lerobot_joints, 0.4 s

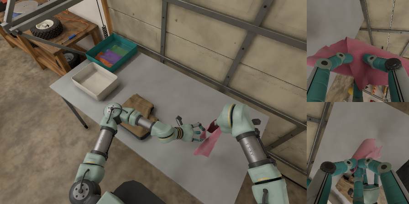R joints 137 16 -118 73 -91 92 22, 605 -101 1270, 42 0 -91, -91 0 -42, 0, tips 0 -9 145, 6 3 144, -5 4 144. L joints 90 30 -86 114 -156 63 75, 596 -28 1097, 68 -55 -48, 64 13 76, 24, tips 0 20 147, 17 -10 146, -17 -10 146. Torso joints 371. Base. Camera 139 -50 1959, 45 33 -83, 59 -81 0
{"right_j1.pos": 136.8, "right_j2.pos": 15.8, "right_j3.pos": -117.9, "right_j4.pos": 73.2, "right_j5.pos": -90.6, "right_j6.pos": 91.6, "right_j7.pos": 21.9, "right_grip.pos": 0, "right_thumb_x.pos": 0.0, "right_thumb_y.pos": -9.4, "right_thumb_z.pos": 144.8, "right_index_x.pos": 6.3, "right_index_y.pos": 3.2, "right_index_z.pos": 144.2, "right_middle_x.pos": -5.1, "right_middle_y.pos": 4.5, "right_middle_z.pos": 144.0, "left_j1.pos": 89.9, "left_j2.pos": 30.3, "left_j3.pos": -86.4, "left_j4.pos": 114.3, "left_j5.pos": -156.3, "left_j6.pos": 62.8, "left_j7.pos": 74.7, "left_grip.pos": 17, "left_thumb_x.pos": 0.0, "left_thumb_y.pos": 19.9, "left_thumb_z.pos": 146.7, "left_index_x.pos": 17.3, "left_index_y.pos": -10.0, "left_index_z.pos": 146.2, "left_middle_x.pos": -16.8, "left_middle_y.pos": -9.9, "left_middle_z.pos": 146.2, "t1.pos": 371.1, "forward.pos": 0.0, "left.pos": 0.0, "turn_left.pos": 0.0}

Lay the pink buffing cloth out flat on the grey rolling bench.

{"right_j1.pos": 136.8, "right_j2.pos": 15.8, "right_j3.pos": -117.9, "right_j4.pos": 73.3, "right_j5.pos": -90.6, "right_j6.pos": 91.6, "right_j7.pos": 21.9, "right_grip.pos": 0, "right_thumb_x.pos": 0.0, "right_thumb_y.pos": -4.3, "right_thumb_z.pos": 142.1, "right_index_x.pos": -0.7, "right_index_y.pos": -0.8, "right_index_z.pos": 140.0, "right_middle_x.pos": 0.5, "right_middle_y.pos": -0.3, "right_middle_z.pos": 140.1, "left_j1.pos": 89.9, "left_j2.pos": 30.3, "left_j3.pos": -86.4, "left_j4.pos": 114.3, "left_j5.pos": -156.3, "left_j6.pos": 62.8, "left_j7.pos": 74.7, "left_grip.pos": 13, "left_thumb_x.pos": 0.0, "left_thumb_y.pos": 14.8, "left_thumb_z.pos": 146.8, "left_index_x.pos": 13.3, "left_index_y.pos": -8.1, "left_index_z.pos": 147.2, "left_middle_x.pos": -13.8, "left_middle_y.pos": -7.9, "left_middle_z.pos": 147.2, "t1.pos": 371.1, "forward.pos": -0.1, "left.pos": -0.1, "turn_left.pos": 0.0}
